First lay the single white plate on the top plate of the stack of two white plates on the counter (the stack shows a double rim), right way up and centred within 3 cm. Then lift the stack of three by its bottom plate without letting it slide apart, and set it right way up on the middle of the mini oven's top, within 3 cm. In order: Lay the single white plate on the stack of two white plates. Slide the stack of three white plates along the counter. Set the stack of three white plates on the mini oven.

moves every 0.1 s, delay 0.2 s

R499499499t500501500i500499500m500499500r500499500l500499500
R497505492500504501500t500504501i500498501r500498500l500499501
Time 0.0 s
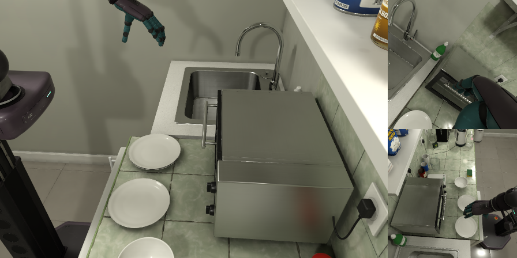C538 R461592480500600500600500495096t515488623i521606624m504606625r487607622l472604602e362505437

R494513482501511502500t500514503i500493502m500495500r500495500l500496502
R490525469501520504500t500504501i500496501m500495500r500495500l500498501
R487533458502528506500t500504501i500497501m500499500r500494500l500495503
R486539451502533507500t500513501i500493501m500498500r500495500
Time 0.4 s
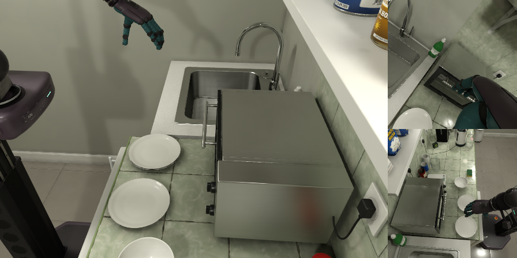C538 R460596475498600501599502484089t515497625i521600626m504602625r488602622l472601604e363505437

R485542446503535507500t500502499i500496499m500495500r500495500l500500501
R484544444504536507500t500501499i500498499m500490500r500495500l501497501
R483544443504537507500t500497499i500499499m500494500r500495500l501496502
R482544444505537506500t500502500i500496500m500495500r500495500l500495502
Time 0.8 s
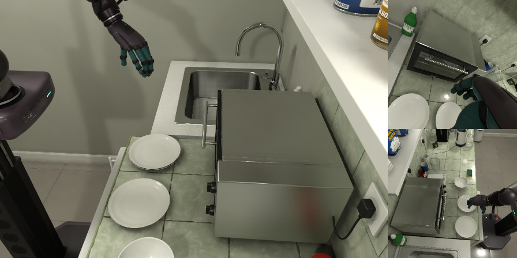C538 R455610458491599507584511447080t515501625i521595626m504597625r488596622l472598606e367506437

R482544444506537506500t500505500i500494500m500494500r500495500l500495502
R482545444506537505500t500509500i500490500m500495500r500495500
R482544444507537504500t500504500i500495500m500494500r500494500l500493501
R482544444507537503500t500504500i500499500m500499500r500494500
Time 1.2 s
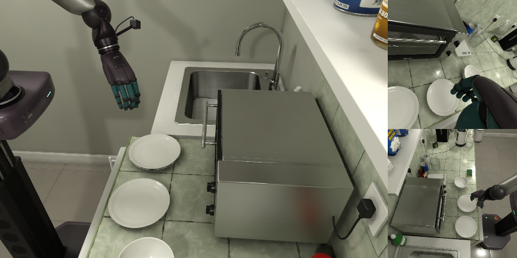C538 R449625440489598518552522417070t515505625i521589625m504590625r488590622l473591609e376507437

R481544444507537502500t501513499i500493500m500495500r500494500l500495500
R480545444508537502500t500503500i500494500m500494500r500495500l500496500
R480545444508537501500t500502500i500498500m500498500l500498500
R480544444508537499500t500513498i500492499m500493499r500494500l500495500
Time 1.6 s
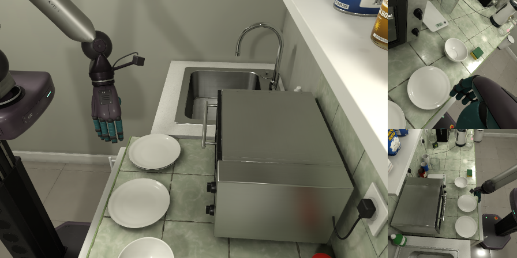C538 R444641421496595531511531406053t516515624i521582626m504585625r488582622l473584609e389511433

R480544445507537498500t500505500i500494500m500494500r500494500l500495500e536522465
R480544446507536498500t500510500i500488500m500488500r500488500l500489500
R481546449507536497500t500502500i500495500m500489500r500494500l500494500
R484549456506534497500t500508500i500495500m500489500r500495500l500494500
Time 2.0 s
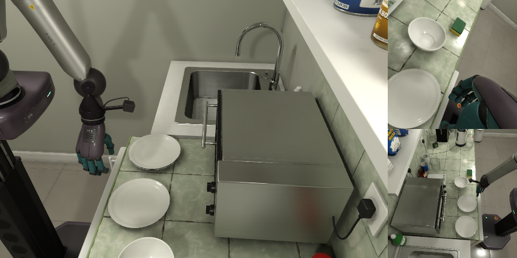C538 R438656403512592538471540413040t515520624i521575625m504577625r488575622l473577609e402518422

R487554465504533497500t500503500i500495500m500495500r500495500l500495500
R493557478502529498500t500502500m500496500
R498558491501525498500t500503500i500495500m500496500r500495500l500495500
R502551500500519499500t500504500i500496500r500497500
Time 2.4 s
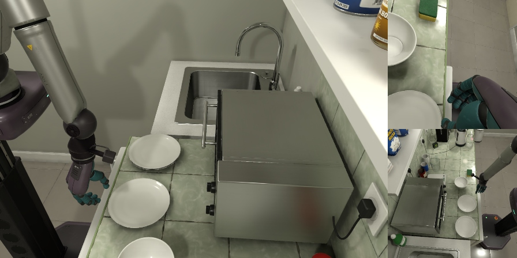C538 R435674389530589535442546433026t515526624i521568625m504567625r488567622l472569609e414531408

R503542504500514500500
R502528504499509500500t500509497i500494498m500497499l500499500
R500515502t500501500i500499500m500499500r500499500
Rt500509497i500495498m500497499
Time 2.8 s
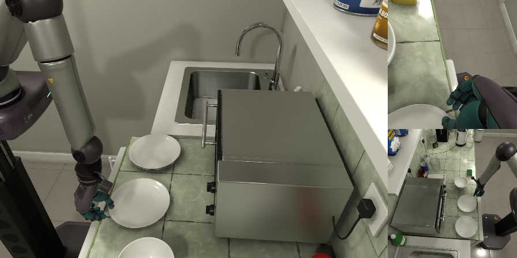C538 R437690389537588529430547446017t516531624i521563625m504563625r488565622l472567609e425545406

R499500500500501500500t501514496i500492498m500496499
Rt499497501i500502501m500501501
Ri500505502m500503501
R500502500
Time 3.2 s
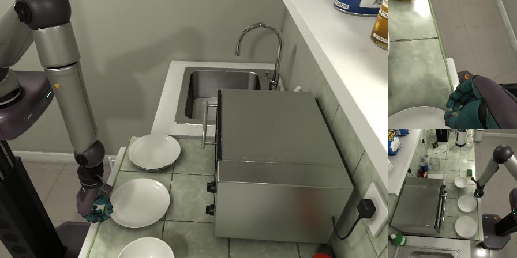C538 R437691389537588528429547447002t516542621i521557623m504560624r488564622l472566609e426546406

R502511502t500495501
R504519504
R506520506
R508514508
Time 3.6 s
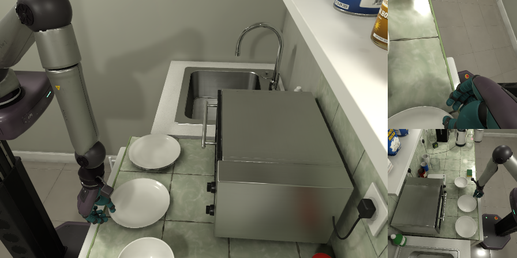C538 R437694390537588528429547447018t515530624i521563625m504563625r488564622l472566609e428549406

R510508508
R509505508i500499500r500497500l500497500
R507503506t501509498i500495499m500497499
R504502504t500501500i500499500m500499500
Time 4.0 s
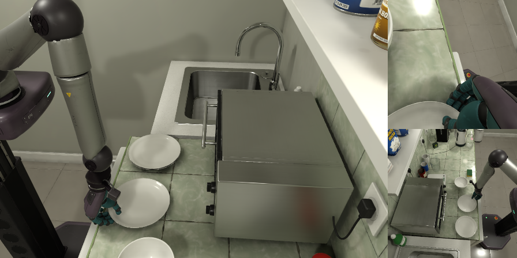C538 R441698392537588528429547447018t515530624i521563626m504563625r488563622l472566609e432553409

R501501501t501512497i500493498m500497499
R499501500t502520492i499488496m500494498r500496499l500496500
Rt503526489i499485494m500492497l500498500
Rt502515493i499490496m500495498l500496500
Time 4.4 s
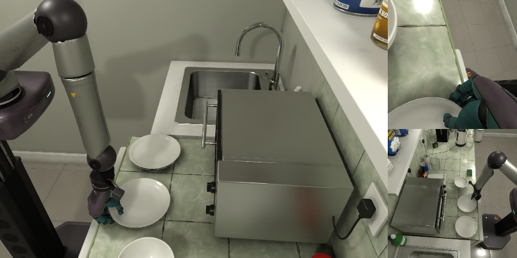C538 R442699393537588528429547447002t516541621i521558624m504560624r488561622l472563609e432554409

R498500499t503518491i500486494m500494498r500496499
R497499499503500496500
R496496498507500490500t503520490i499484493m501493497l500498500
R495494498511500485500m501492497r501496499l500497500
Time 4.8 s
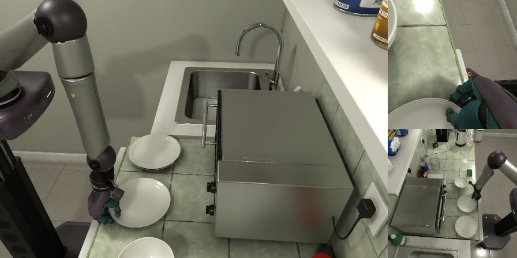C538 R442699393538588529430548447000t516544620i521557624m504558624r487559621l472559609e432554408

R496494497513500482500i499484494
R497495497514500481500
R497496498514500480500t503521490i500484494
R498496498514500480500
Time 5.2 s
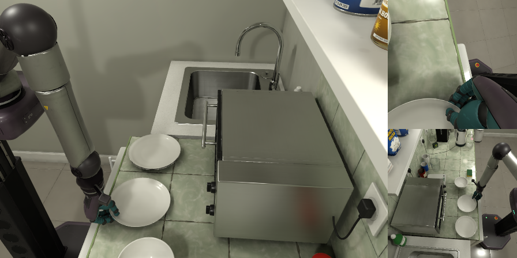C538 R441698393553575540440567456000t516544621i521556624m505557624r488557621l472556609e418553385

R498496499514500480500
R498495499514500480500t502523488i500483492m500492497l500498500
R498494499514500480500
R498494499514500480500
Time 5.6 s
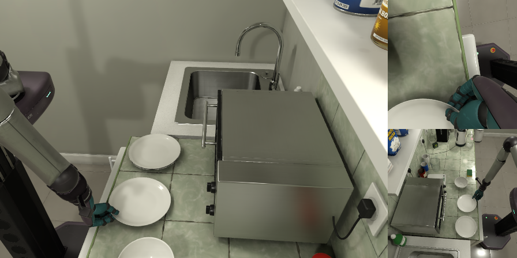C538 R441696393568553551457585469000t516544622i519556624m505556624r488556621l472556609e390562361

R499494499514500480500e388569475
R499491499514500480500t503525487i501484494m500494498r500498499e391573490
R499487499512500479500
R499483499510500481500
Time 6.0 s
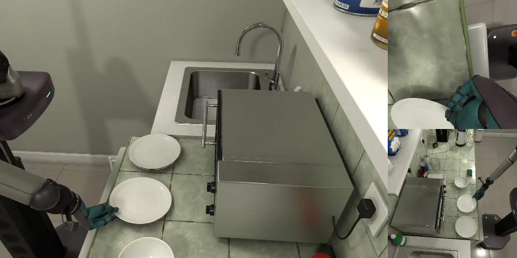C538 R441693393577528558477596484000t516542622i520555624m504556624r488555620l472554609e355583350

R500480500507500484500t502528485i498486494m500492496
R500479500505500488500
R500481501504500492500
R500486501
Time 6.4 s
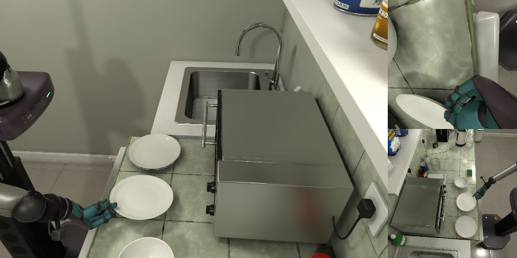C538 R441686393580508560495600493001t517541623i522556625m504558625r488553620l472554609e332599354

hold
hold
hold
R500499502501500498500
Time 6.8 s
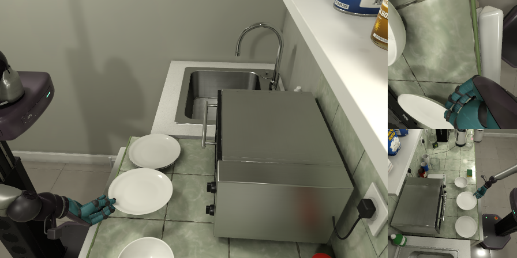C538 R441683392580504560499600495001t516541623i522556625m504558625r488553620l472554609e329600355

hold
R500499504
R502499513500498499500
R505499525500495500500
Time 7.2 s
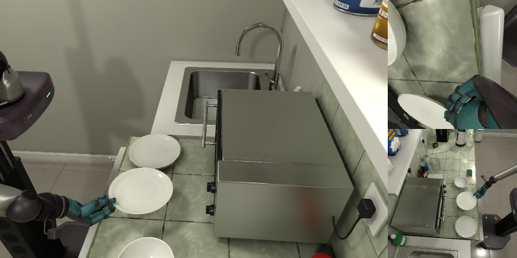C538 R441683393580503560500600495001t516541623i522556625m504558625r488553620l472554609e328601355

R508499539500493500500e525499492
R510500549500491500500e533499490
R512500559501490499500e545499489
R513500564500489499500e554498489
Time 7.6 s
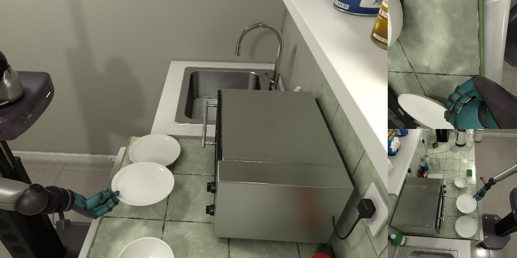C538 R443683404576504565499600495001t516541623i522556625m504558625r488553620l472554609e336599353

R513499566500489500500e563495491
R513499566500489500500e569495495
R512499563500490500500e571495500
R511500558500490500500e567497505
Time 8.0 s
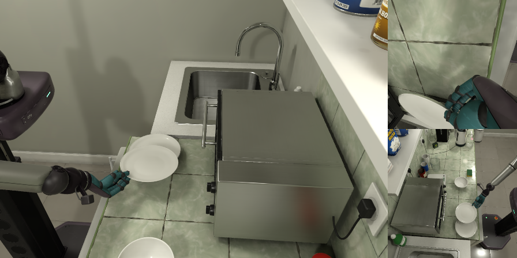C538 R447683426567504574500600494001t516541623i522556625m504558625r488553620l472554609e357597349

R509500548500492500500e555500508
R506500538501493499500
R504498525501496499500
hold
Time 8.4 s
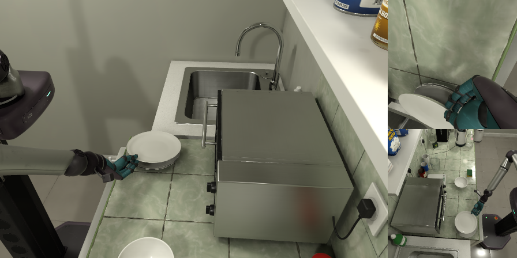C538 R450684443559506581500600493001t516541623i522556625m504558625r488553620l472554609e378596351

R500498504
hold
hold
hold
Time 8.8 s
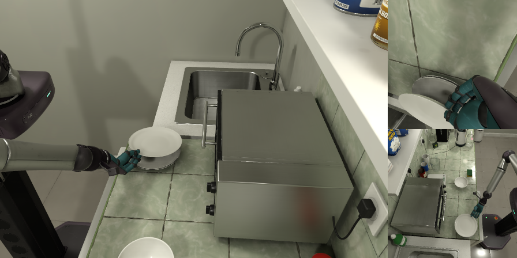C538 R451683447557505582500600493001t516541623i522556625m504558625r488553620l472554609e382595353

hold
hold
R499498501
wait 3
R496505500498500503500
R494512500495500508500
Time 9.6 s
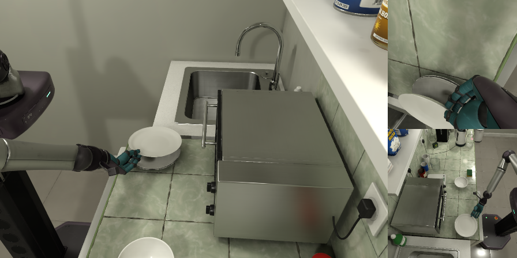C538 R451683447557505582500600493001t516541623i522556625m504558625r488553620l472554609e382595353

R494514500490500511500
R497512501486500512500
R499508501484500512500
R500505501483500513500
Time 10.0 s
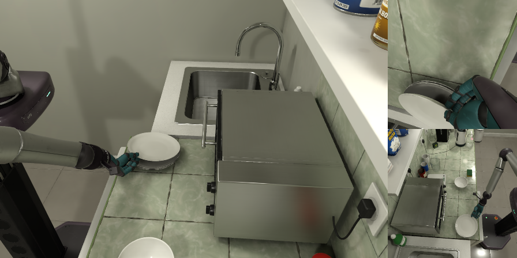C538 R449688446556520580489598483000t516541623i522556625m504558625r488553620l472554609e399583359

R501503501482501513500
R500501502481500513500t501526486i498484493
R501500502481500513500
R501499502481500513500i498482492m501491496l501499500
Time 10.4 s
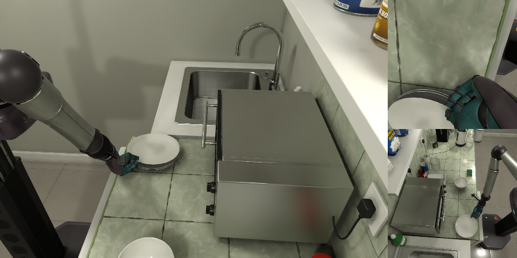C538 R449691446551545573474589463000t516544622i522556625m504557625r488554620l472554609e422563384

R502499502482501513500
R502499502482501512500t501519491i498486495m501493498l500499500
R502499502487501509500t500507497i497496498m500498499r500499500l499500500
R501498501t500499500i499502500m499501500r500500499l499502500
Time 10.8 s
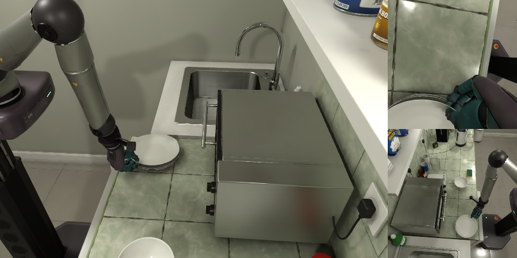C538 R449692447543567561462575445000t516544622i524555625m504556625r488556620l473553609e433550417

Rt500496500i499503499m499504499r500503500l500505500
Rt500494500i500505499m500505499r500505500l500506500
Rt499485502i499511500m500511500r500507500l500512500
Ri499511500m500509500r500510501
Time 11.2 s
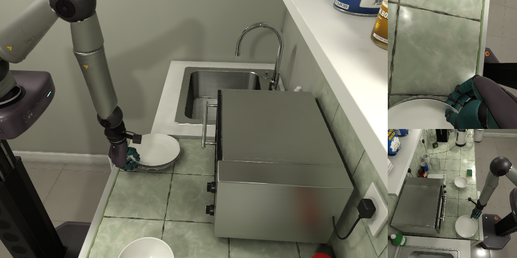C538 R450692447540572557458569441003t516541622i523560625m504560624r488559621l472557609e433548427

Rt499489502i498509500r500508501l500508500
Ri498503500m500501500l501505500
Ri499498501r500501500
Ri500496501
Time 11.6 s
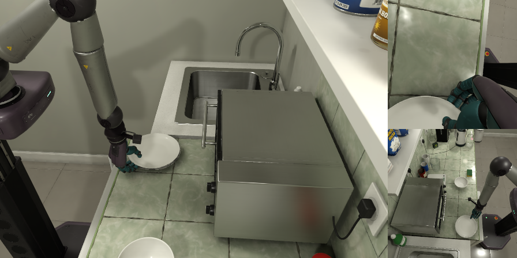C538 R450692447540572557458569441027t515528624i521571625m504569625r488568622l472568609e433548427

Rl500501500
R499499499t500499500
R497499496
R495499493i500498499
R492500489m500499500
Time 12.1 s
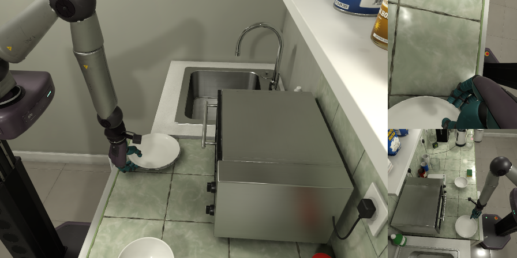C538 R450692447540572557458569441027t515527624i521569626m504569625r488568621l472570609e433548427

R490501487i500498499m501500500r500499500
R495501491497500502500t501505500i500497500m500499500
R501500497494500504500t500499500i500501500m500501500
R505499502t501507499i500497500m500498500
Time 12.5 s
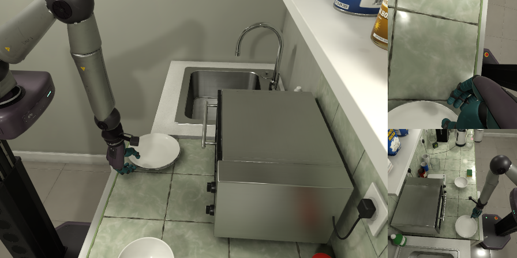C538 R447692443540572557458569441026t515526624i521566625m504568625r488568621l472570609e433548424

Rt500498500i500502500m500499500
R500499500499500501500
hold
R499499499
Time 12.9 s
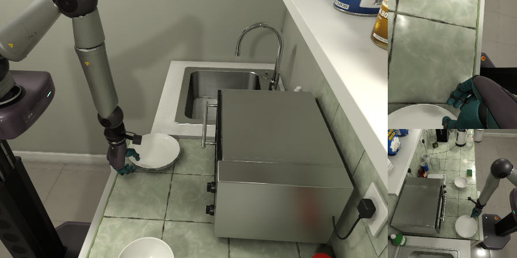C538 R448692444537576553456564438022t515529624i521565625m504567625r488567621l472570609e433547432

hold
R500503501
R501510503
R502514505
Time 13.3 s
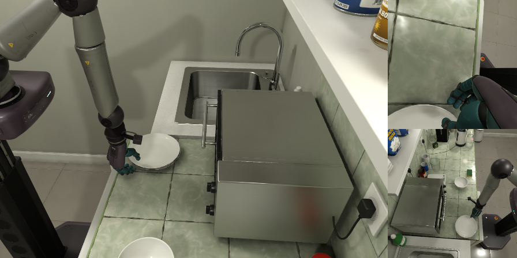C538 R448692443537577553456564437025t515527624i521567625m504567625r488567621l472570609e433547433

R504513507
R505509508
R506504509
R506502510
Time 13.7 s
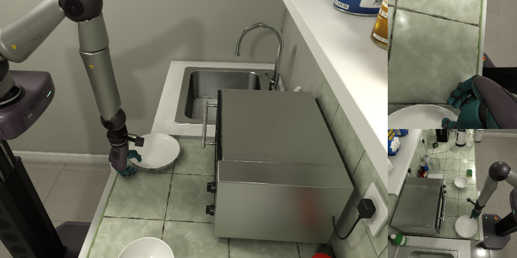C538 R450696445537577553456564437025t515527624i521567625m504567625r488567621l472570609e436551435

R507500511
R506500509
hold
R501499502t500504500i500501500r500496500l500495500
